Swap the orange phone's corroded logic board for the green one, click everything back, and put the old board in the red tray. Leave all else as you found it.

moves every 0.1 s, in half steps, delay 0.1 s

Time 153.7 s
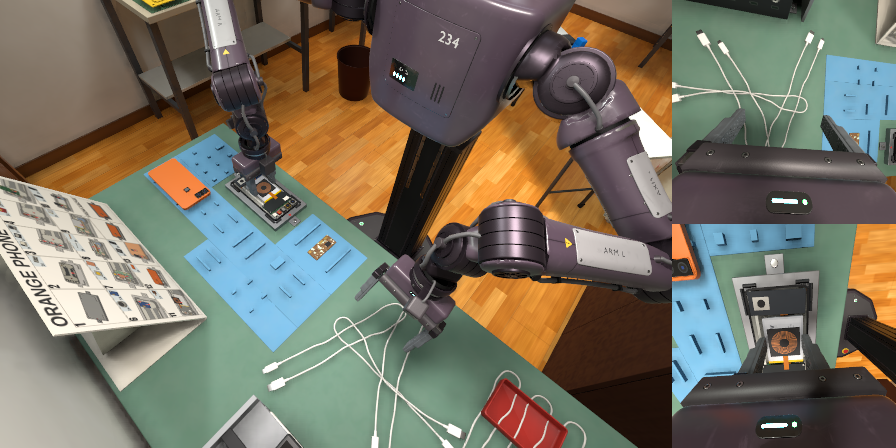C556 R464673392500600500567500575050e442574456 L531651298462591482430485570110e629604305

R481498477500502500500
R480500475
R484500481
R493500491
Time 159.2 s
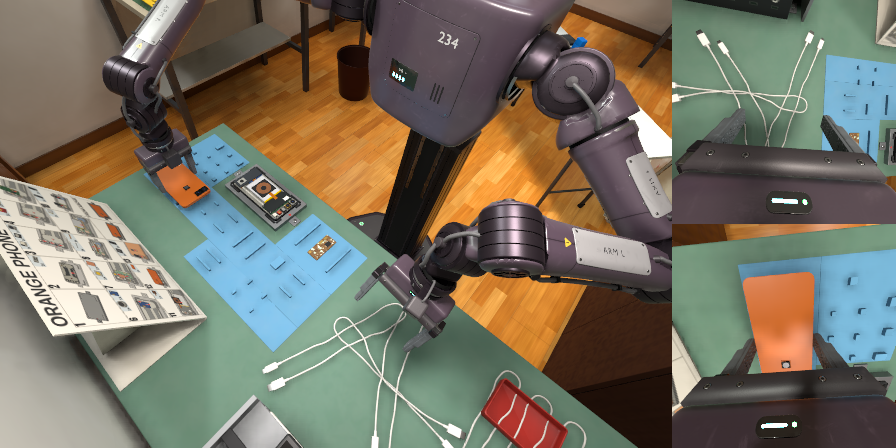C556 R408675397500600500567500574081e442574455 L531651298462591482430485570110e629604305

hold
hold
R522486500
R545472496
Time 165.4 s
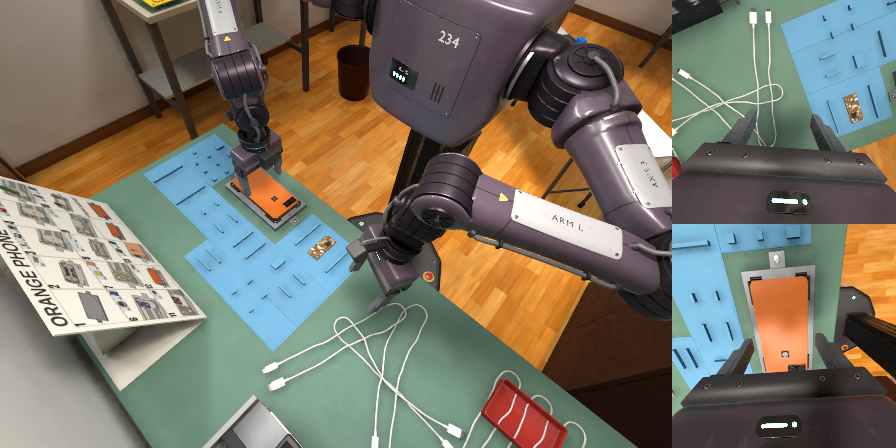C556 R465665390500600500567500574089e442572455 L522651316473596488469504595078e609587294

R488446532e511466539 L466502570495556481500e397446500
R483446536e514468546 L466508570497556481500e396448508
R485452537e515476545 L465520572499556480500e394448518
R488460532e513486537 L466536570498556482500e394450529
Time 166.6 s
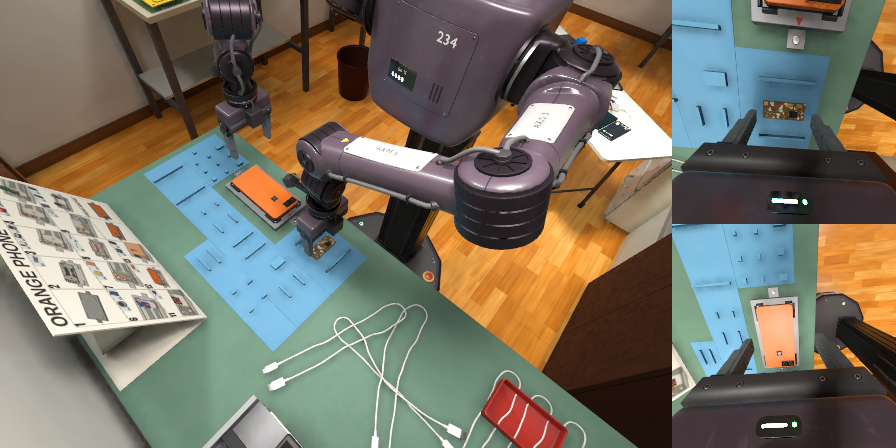C556 R459647402500600500567500574089e448562472 L504673352500600500567500574078e552571308

L502502501500500500500
R502500501
L502500501
hold
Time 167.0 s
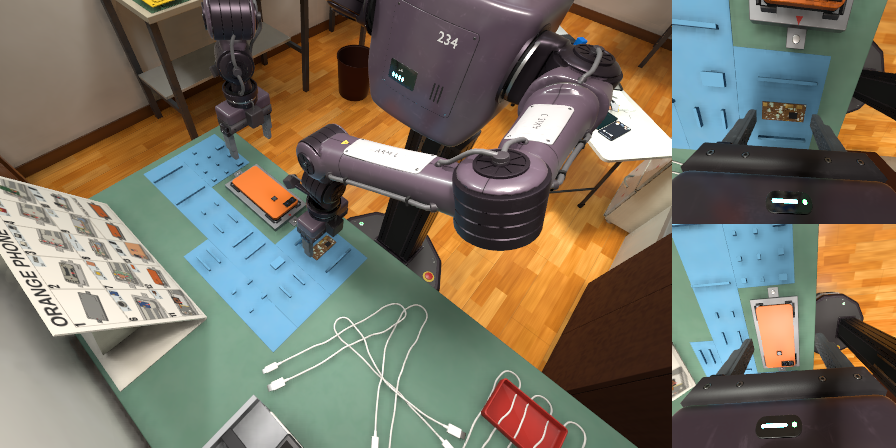C556 R459647402500600500567500574089e448562472 L503674352500600500568500574078e552571308

hold
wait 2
R504498500 L505498498
hold
hold
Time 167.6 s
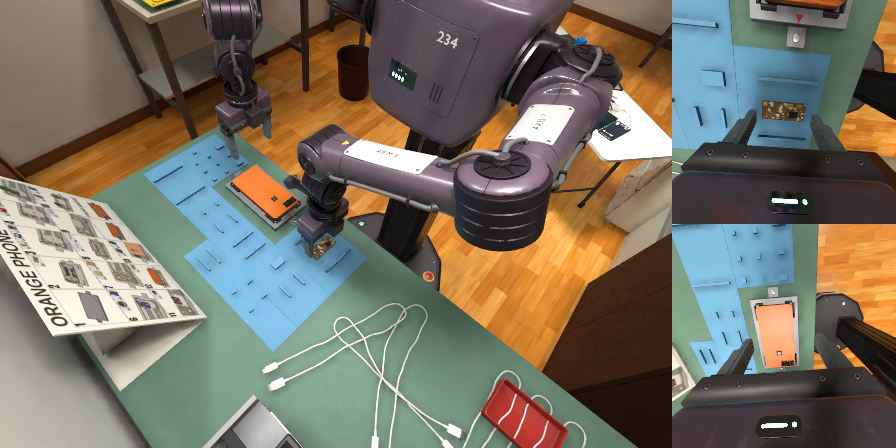C556 R460647402500600500567500574089e448562472 L504674352500600500567500574078e552571308

L503500499
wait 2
L502506501
L502516501
L502522501
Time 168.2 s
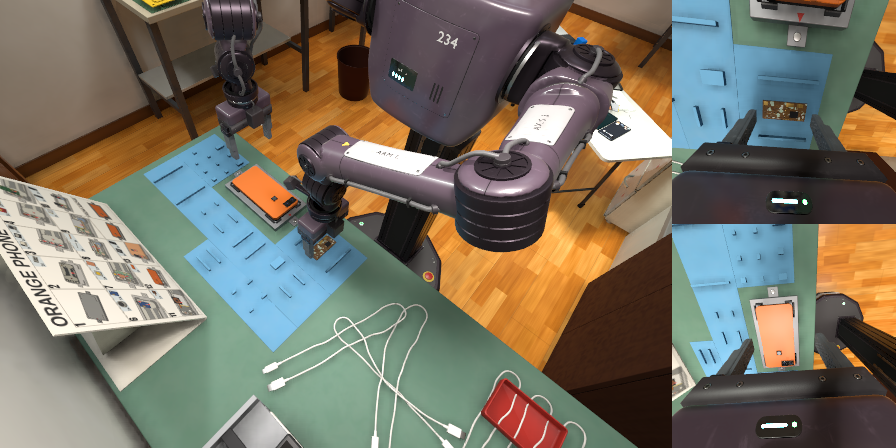C556 R460647402500600500567500574089e448562472 L504675352500600500567500574078e552572308

L502522501
L502516501
hold
L504502500
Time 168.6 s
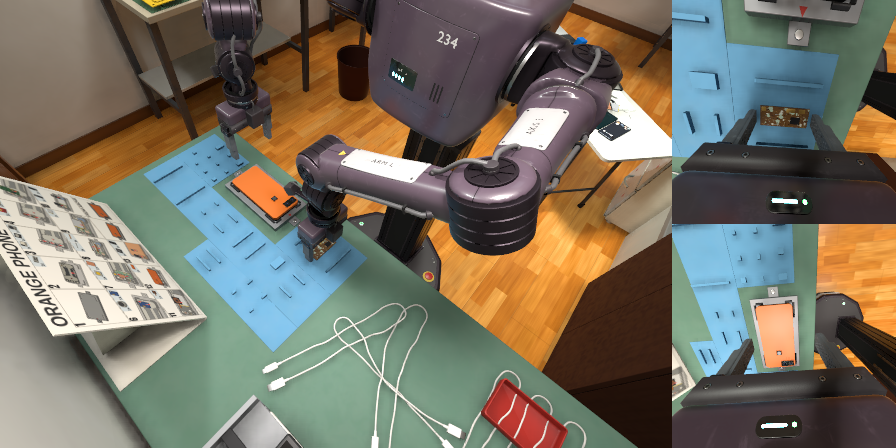C556 R460647402500600500567500574089e448562472 L504679352500600500567500574078e552575309

L503500499500500500482
hold
hold
R503498499
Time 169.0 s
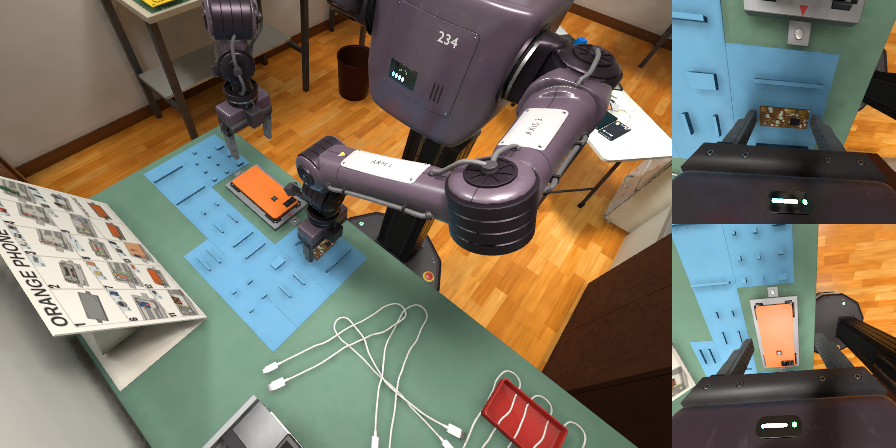C556 R460647402500600500567500574089e448562472 L504680352500600500567500574075e552575309

hold
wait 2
L502496501
L502492501
L504486501
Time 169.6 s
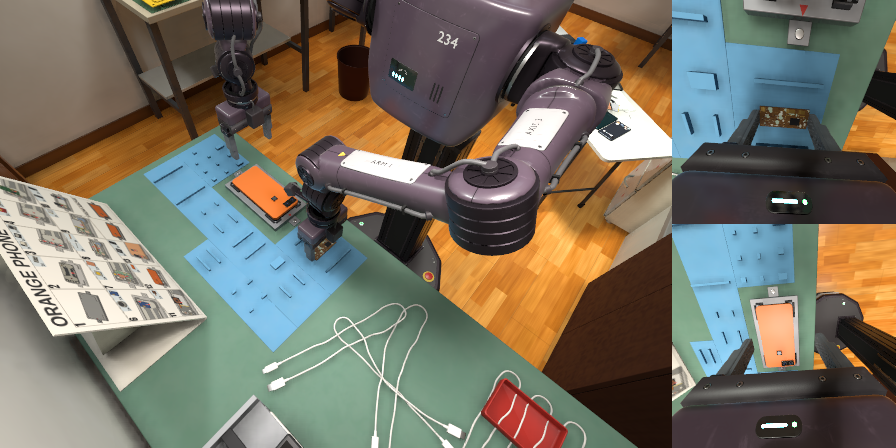C556 R460647402500600500567500574089e448562472 L504679352500600500567500574069e552575309

L504482500
L503486499
hold
L502498501
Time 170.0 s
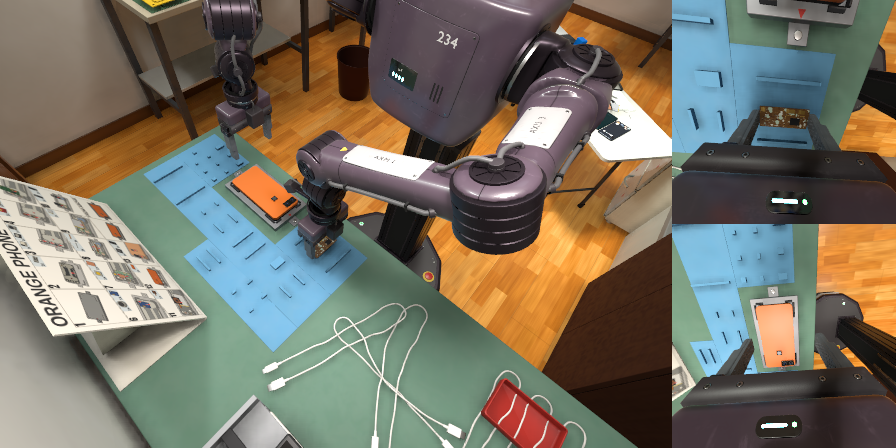C556 R460647402500600500567500574089e448562472 L504677352500600500567500574069e552573308

hold
hold
L511490494500496500500
L524478482500490500500
L543464463501482503500e552474467
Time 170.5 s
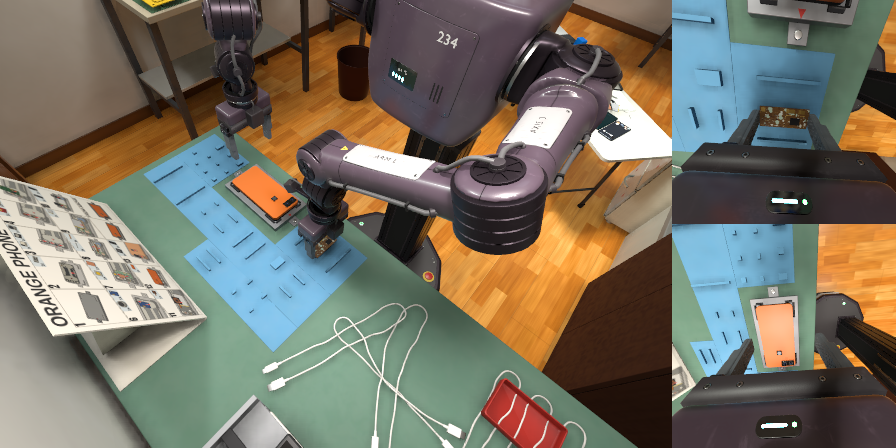C556 R460647402500600500567500574089e448562472 L504676351500600500566500575069e553573308

L563454445500474500500e575466457
L573462434500468500500e590474456
L576478433500468500500
L576490433501468498500
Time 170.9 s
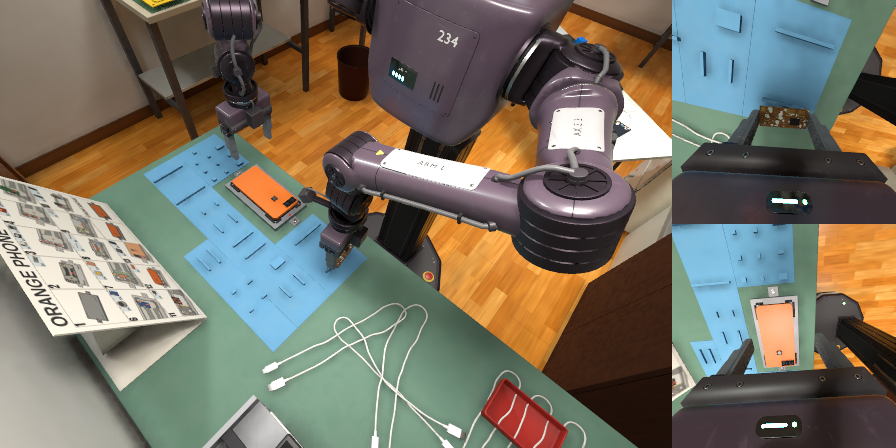C556 R460647401500600500567500574089e448562472 L516667340499600500551501586069e569567299

L574498432501468498500
L576500433500468500500
L576500433498468499500e598498491
L576500433498466499500e597496500
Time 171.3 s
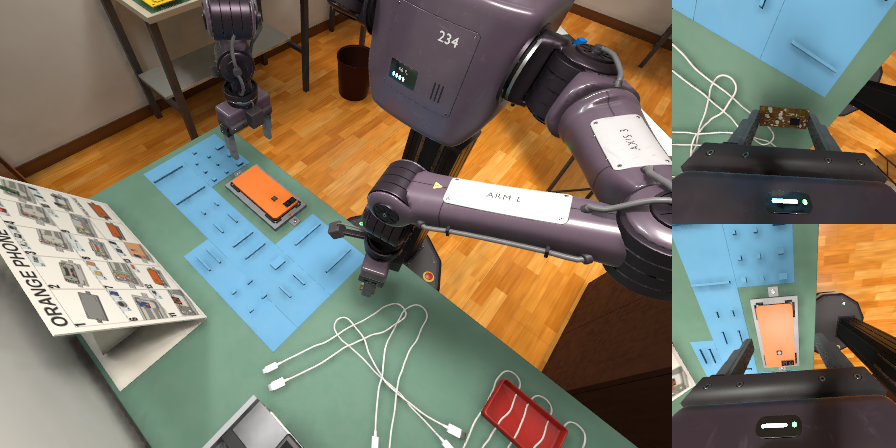C556 R460647401500600500567500574089e448562472 L532666325500600500529500596069e592567293

L574498432500466500500
L576498433500468500500
L576498433500468500500
L573500434500468500500
